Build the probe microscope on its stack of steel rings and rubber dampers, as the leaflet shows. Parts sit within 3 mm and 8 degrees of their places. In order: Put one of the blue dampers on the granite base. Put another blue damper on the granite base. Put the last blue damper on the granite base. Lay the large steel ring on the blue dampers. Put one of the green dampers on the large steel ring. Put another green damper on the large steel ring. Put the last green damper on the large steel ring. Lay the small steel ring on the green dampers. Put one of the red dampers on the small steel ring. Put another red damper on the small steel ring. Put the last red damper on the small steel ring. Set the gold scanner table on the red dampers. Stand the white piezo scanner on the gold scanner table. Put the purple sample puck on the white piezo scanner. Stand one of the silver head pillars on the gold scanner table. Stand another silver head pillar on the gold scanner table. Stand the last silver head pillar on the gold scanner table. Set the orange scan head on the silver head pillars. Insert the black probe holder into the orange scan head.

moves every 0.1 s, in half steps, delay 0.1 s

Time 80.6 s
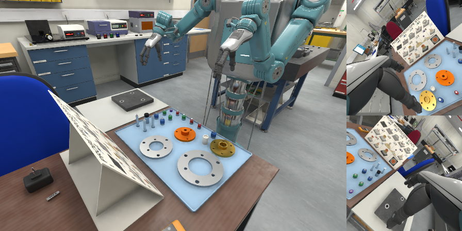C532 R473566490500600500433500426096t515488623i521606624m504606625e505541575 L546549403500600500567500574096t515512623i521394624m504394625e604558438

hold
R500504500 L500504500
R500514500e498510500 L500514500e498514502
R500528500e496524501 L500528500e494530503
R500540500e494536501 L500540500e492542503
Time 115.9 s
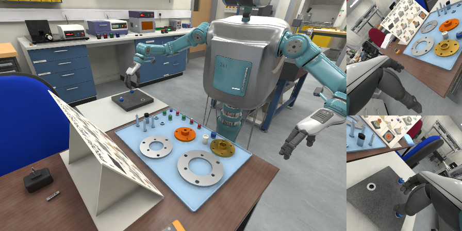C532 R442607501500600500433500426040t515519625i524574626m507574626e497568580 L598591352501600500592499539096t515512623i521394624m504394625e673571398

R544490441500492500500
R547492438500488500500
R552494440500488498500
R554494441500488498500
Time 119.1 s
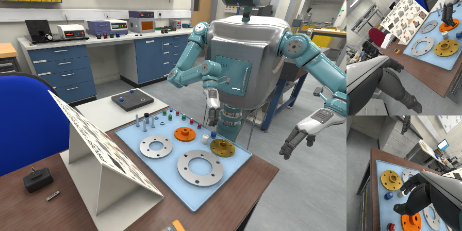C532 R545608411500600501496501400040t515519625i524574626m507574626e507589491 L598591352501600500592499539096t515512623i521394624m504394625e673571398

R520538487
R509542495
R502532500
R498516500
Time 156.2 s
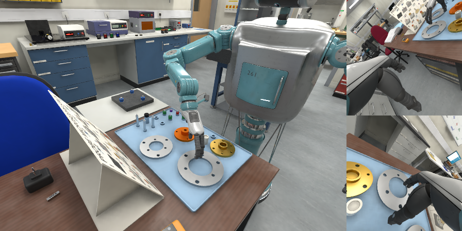C532 R522614378500600500520500402088t516497624i523598625m506602625e501559472 L619592319501600500594499534093t515508624i524402626m506398625e697571363

R494500499500490500500t500513500i500487500m500487500 L457506512500518502500t500487500i500511500m500512500
R496500499498488500500t500507500i500494500m500488500 L453508513500520502500t500488500i500511500m500512500
R493500497498488500500t500505500i500494500m500489500 L451510513500522502500t500494500i500504500m500511500
R495500497500486498500t500508500m500498500 L450510516500524502500t500494500i500504500m500505500
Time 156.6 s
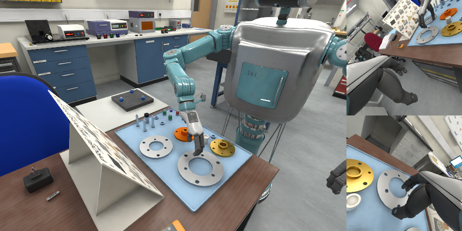C532 R521614377500600499528499404059t516511624i523584625m506586625e501559471 L610594322500600500598500521062t515492624i524416626m506413625e691572360

R495500497500486498500t500502500m500499500 L448510516500524500500t500499500i500500499m501500500
R493502497500486500500t500503500i500498500m500498500 L446512514500524500500t500492500i500504500m500502500
R491504497500486500500t500498500i501499500m500497500 L444512515500526502500t500499500i500502500
R493502497500484500500 L442512519500526502500t500494500i500503500m500504500
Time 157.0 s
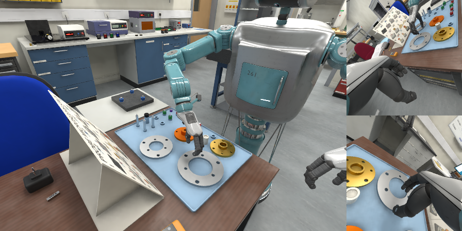C532 R520614377500600499538499407052t516515624i523581625m506582625e502559470 L599596325500600500600500503054t515487624i524419625m506417625e681575357

R493502497500484500500 L442512521500526502500t500501500i500499500m500501500
R493502495500484500500 L440514521500528502500i500499500
R491504497500484500500 L438514519500528502500i500499500
R493504497500484500500 L436514520498528500500
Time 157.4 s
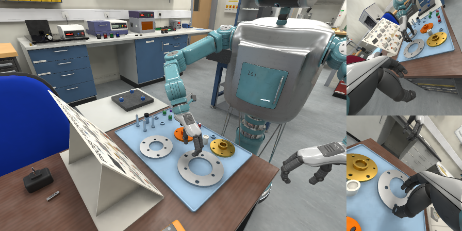C532 R518614376501600499548499412052t516513624i524580625m506581625e503560467 L587599329499600501599501483052t515486624i524419625m506419625e669577355

R491502497500484500500 L437514522498528500500
R491502495498484500500 L437514522500528502500
R493504495500484500500 L437516524500528502500
R495506495500484500500 L439516525500528502500
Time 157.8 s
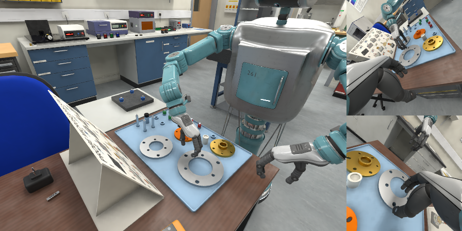C532 R517615375501600498558498419052t516513624i524580625m506581625e505560465 L573602334499600501593502463053t515487624i524419625m506419625e655577354

R495504497500484500500 L441516525500528500500
R498506498500484500500 L443516525500526500500
R496506499500486500500 L445518524500526502500
R498506498500486500500 L449518522498524502500
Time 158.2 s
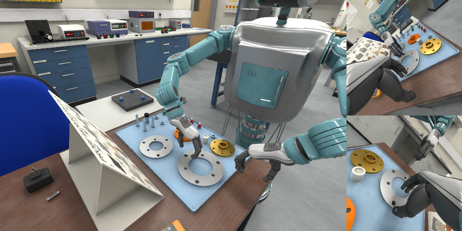C532 R516616375501600499567498426052t516513624i524580625m506581625e507561461 L561605339499600502584502445053t515487624i524419625m506419625e641575354

R498506498500488500500 L455518521498522502500
R500506498498488498500 L457520521500518500500
R498506498 L461524520500512500500
R498506498500498500500 L463526520
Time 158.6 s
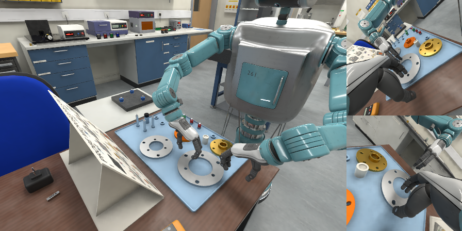C532 R516618374502600498574497432052t516513624i524580625m506581625e509561458 L551610344498600502574502433053t515487624i524419625m506419625e630573357

R498506498 L468528519
R498506500 L472528516
L478526513
R500504500 L484524513
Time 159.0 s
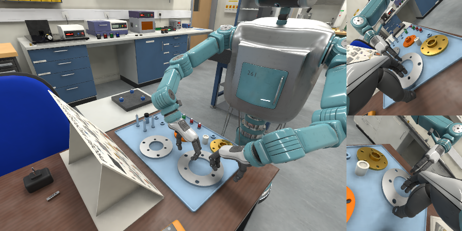C532 R515619374502600498574497433052t516513624i524580625m506581625e510561457 L545616347498600502574502432053t515487624i524419625m506419625e623573360

L491514507
L496506503
hold
hold
R500504500
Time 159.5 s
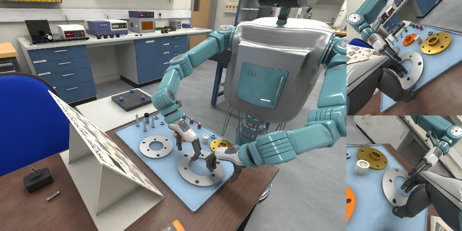C532 R515619374502600498574497433052t516513624i524580625m506581625e510562457 L543618349498600502574502433053t515487624i524419625m506419625e622573362

R502510498
R504516499
R504516499
R500514500
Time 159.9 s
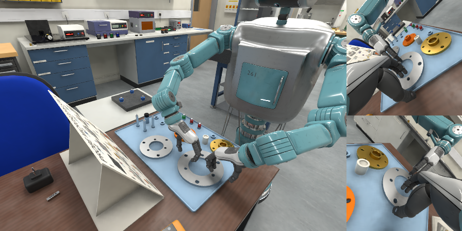C532 R516621374502600498574497433052t516513624i524580625m506581625e511562456 L543618349498600502574502433053t515487624i524419625m506419625e622573362

R498512498
R500510500
R500508500
hold
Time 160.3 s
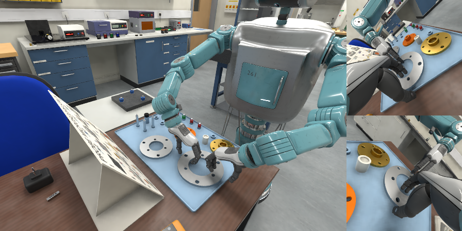C532 R516624374502600498574497433052t516513624i524580625m506581625e512564456 L543618349498600502574502433053t515487624i524419625m506419625e622573362

hold
hold
R500502500
R500504500
R500506500
